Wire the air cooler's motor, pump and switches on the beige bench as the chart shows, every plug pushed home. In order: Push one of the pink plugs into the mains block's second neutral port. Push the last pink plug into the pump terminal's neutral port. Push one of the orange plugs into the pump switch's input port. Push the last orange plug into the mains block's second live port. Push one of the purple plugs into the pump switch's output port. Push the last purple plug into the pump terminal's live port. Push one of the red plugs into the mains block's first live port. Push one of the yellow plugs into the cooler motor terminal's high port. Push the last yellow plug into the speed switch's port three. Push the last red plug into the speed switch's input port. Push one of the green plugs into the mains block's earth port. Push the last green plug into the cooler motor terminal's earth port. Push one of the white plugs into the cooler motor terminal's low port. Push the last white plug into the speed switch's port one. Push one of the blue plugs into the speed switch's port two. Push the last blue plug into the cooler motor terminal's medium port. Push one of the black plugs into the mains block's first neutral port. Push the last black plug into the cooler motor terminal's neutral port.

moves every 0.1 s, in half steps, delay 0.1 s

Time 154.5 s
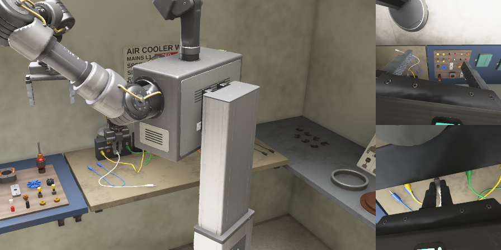C524 R422737699497600506589500545011e474631692 L398624559500600500403500478110e396548496

R492500517
R491498520
R491498523
R489500524
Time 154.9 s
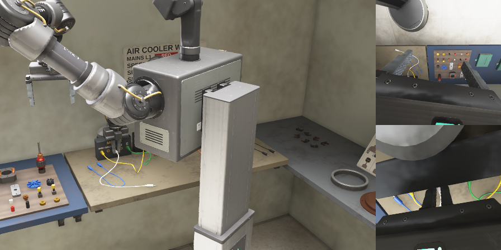C524 R421737701497600505589500545011e472632690 L398624559500600500403500478110e396548496

R489500526
hold
hold
R498500508504502502500
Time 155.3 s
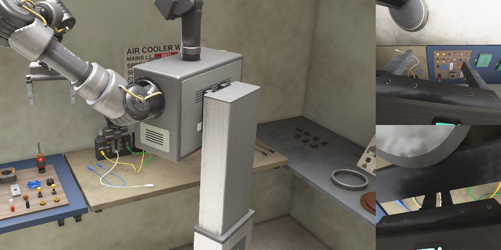C524 R420737702498600505589500545011e471633689 L398624558500600500403500478110e396548496

R502498499
R503498498
hold
R503498498
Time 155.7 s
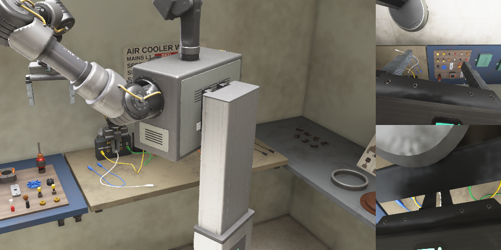C524 R420738702497600506590500544011e473632691 L397624559500600500402500478110e396548496

hold
hold
R503498498500500500515
R503498498500500500510
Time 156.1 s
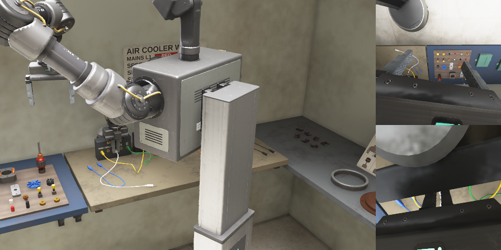C524 R420738702497600506590500544011e473632691 L397624559500600500403500478110e396548496

hold
hold
R501494497
R501484497
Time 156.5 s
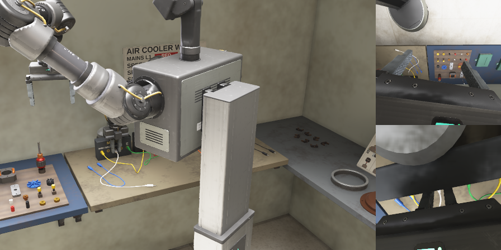C524 R421737702497600506590500544021e473632691 L398624559500600500402500478110e396548496

R503470491
R510458479
R519464464500506500505
R531482449500514500500
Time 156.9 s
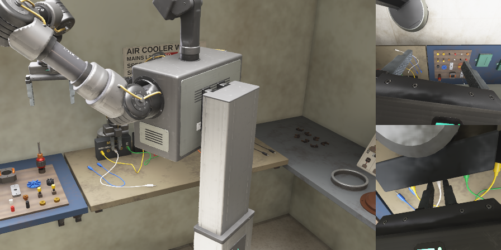C524 R422731699497600506590500544021e476626696 L398624559500600500402500478110e396548496

R541496435502534499500e517496515
R551500424503556501500e515506512
R558500417504576500500
R560500413506586498500
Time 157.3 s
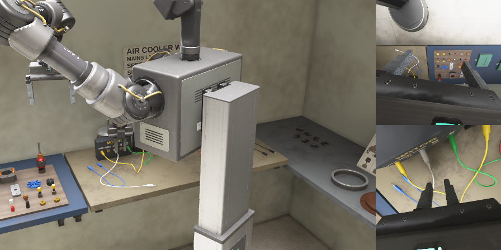C524 R431729685498600509599500516026e479627699 L398624559500600500403500478110e396548496

R558500413506592498500e491524487
R557502415505592497500e475510476
R558502413505594497500e463492469
R558500413506594494500e457484463
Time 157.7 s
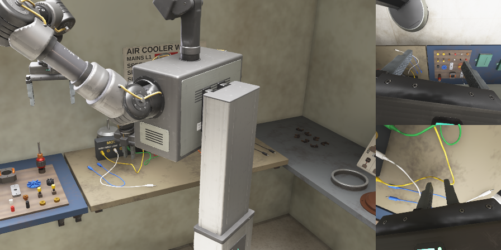C524 R444729668506599512588500453026e475629694 L398624559500600500403500478110e396548496

R558500413503594493500e467498467
R558500413502594492500e474506471
R555500416502588492500e483516478
R547498429501576494500e485508481
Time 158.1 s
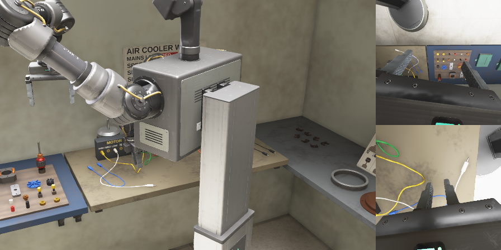C524 R456729649516598507539500408026e470630688 L398624559500600500402500478110e396548496

R536498446500558496500e490500488
R520500465500536496500
R510500482499518498500
hold
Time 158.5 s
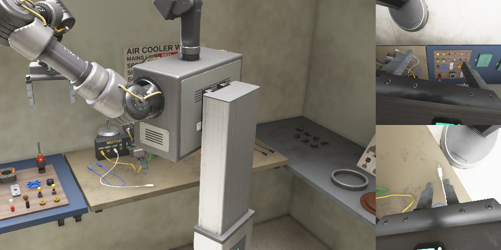C524 R462729640521598501505500400026e468631687 L398624559500600500402500478110e396548496

hold
hold
R507512500
R512528500500498500500
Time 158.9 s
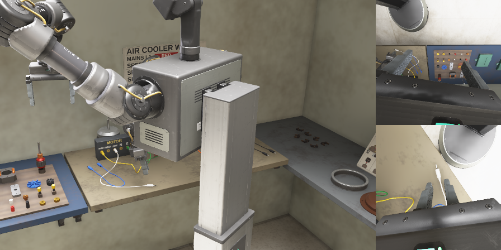C524 R463729639520598500503500400026e469631687 L398624559500600500402500478110e396548496

R514548500
R514560500502498499500
R512564500500498500500
R507556500
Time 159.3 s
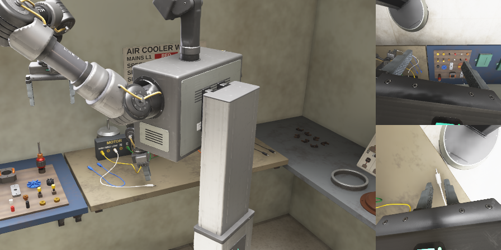C524 R465740639521598501505500400026e471640685 L398624559500600500403500478110e396548496

R504536502
R501518502500500500482
Re495498496
hold
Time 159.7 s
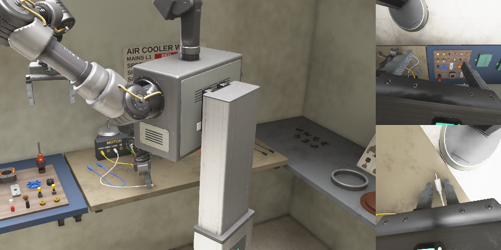C524 R466747640521598501505500400015e471644684 L398624559500600500403500478110e396548496

hold
R499498498
R500490500500500500496
R501478502
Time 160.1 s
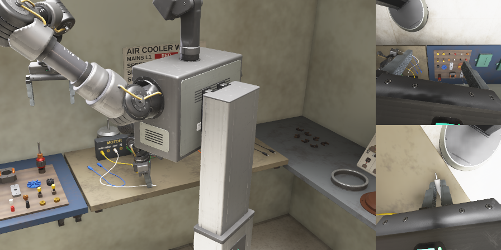C524 R466747640521598501505500400011e471643684 L398624559500600500403500478110e396548496

R503452508500496500500
R503430519500492500500
R502428547501474497500
R504442576501452494500
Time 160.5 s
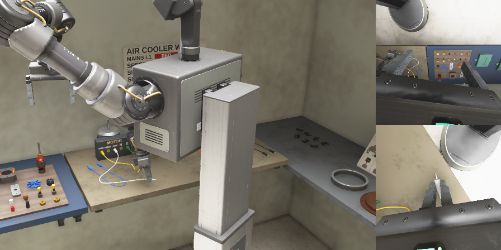C524 R466736642520598502510500400011e471633689 L398624559500600500402500478110e396548496

R506466601503428491500e507438526
R507488614505412490500e508454519
R506498620506402491500e513464520
R505500618507400493500e517466522
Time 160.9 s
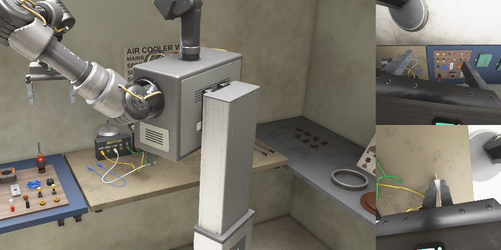C524 R467730664522596516560500420011e474623694 L398624559500600500403500478110e396548496

R505498618508400495500e541486538
R506498620511400495500e569500558
R511502617511402498500e602516572
R512510611510404501500e621518572
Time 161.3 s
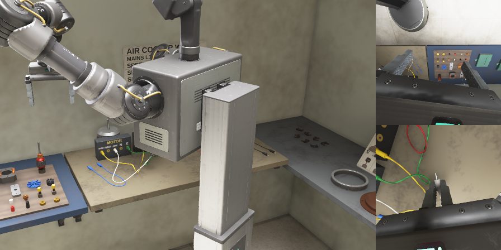C524 R468729688508594533598499478011e486622705 L397624559500600500403500478110e396548496

R511514602510412501500e638522570
R509514587509426503500e636518555
R507512562508448505500e605510537
R502506537505468504500e569504522
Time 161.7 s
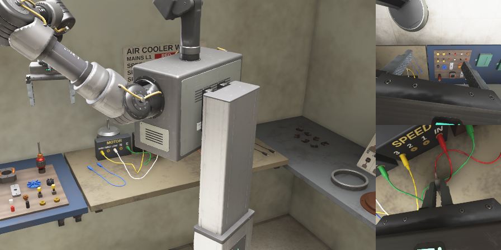C524 R470732708487592537594499535011e511625717 L398624559500600500402500478110e396548496

R500502514e535504510
hold
hold
R499500498
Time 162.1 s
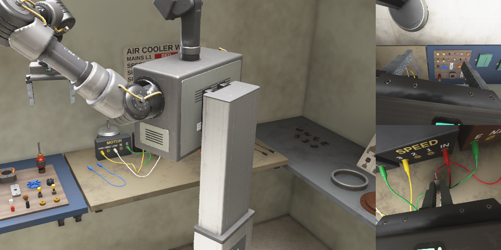C524 R470733711482591537590500544011e516626718 L398624559500600500403500478110e396548496

hold
R498502501497498499500
R495506503493498497500
R489510509487500494500e510508501
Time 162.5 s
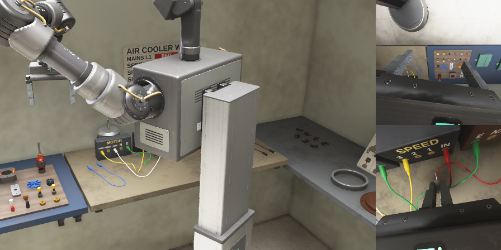C524 R469733711483592535589500545011e516626718 L398624559500600500402500478110e396548496

R488514518480500491500e514514500
R487516525479500490500
R487512528481500493500
R486508526487500494500
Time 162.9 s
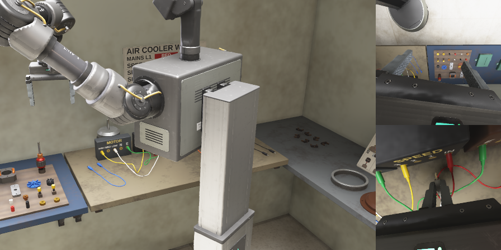C524 R467736715489597523589500545011e517627718 L398624559500600500403500478110e396548496

R488504522492500495500
R490502518
R492500517
R492500517
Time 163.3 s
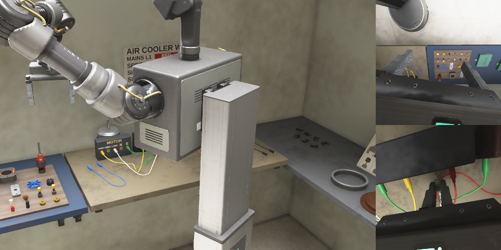C524 R464737720491598519590500545011e515627717 L398624559500600500403500478110e396548496

R493500519
R493500519
R490500521
R490500521
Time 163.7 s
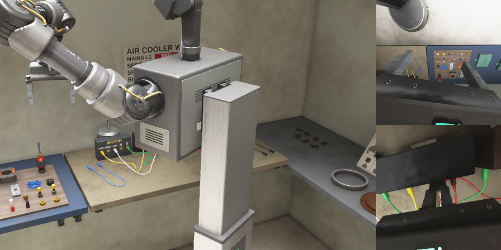C524 R463737723492598518589500545011e514628717 L398624559500600500402500478110e396548496

R488500522
R489500524
hold
R494500513
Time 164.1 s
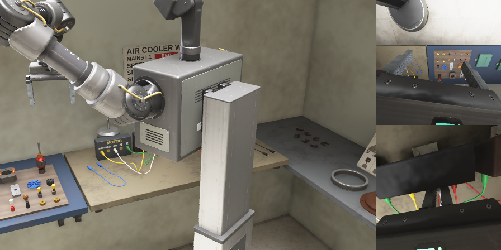C524 R462737724492598517589500545011e513628717 L398624558500600500402500478110e396548496

R499502503
R502502496
R503500493
hold
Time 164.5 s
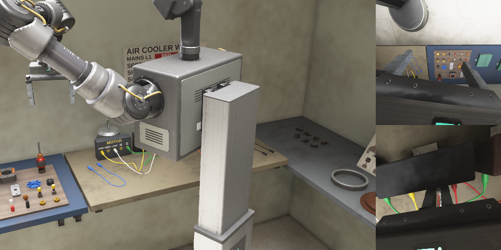C524 R462737724491598519590500544011e514628717 L398624559500600500403500478110e396548496

hold
R501500494498500501514
R501500494498500501510
hold
